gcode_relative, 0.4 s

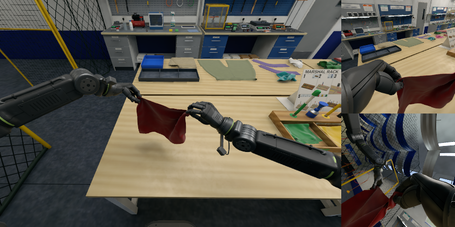R 469 -72 305, 60 70 -38, 5 44 90, 0, tips 12 38 102, 17 46 105, 3 47 104, -10 42 102, -23 44 92. L 553 137 296, -12 -58 -81, -98 19 0, 0, tips 13 -38 102, 18 -48 104, 4 -48 104, -11 -44 102, -23 -46 91. Base. Head 0 45. Camera 135 0 637, 71 0 -71, 0 -100 0

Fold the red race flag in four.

T1 G91 G1 X-0.3 Y-0.1 Z0.2 A-6.1 B-10.4 C1.2 S0.0
T2 G91 G1 X2.4 Y0.4 Z0.2 A0.0 B0.1 C-0.5 S0.0
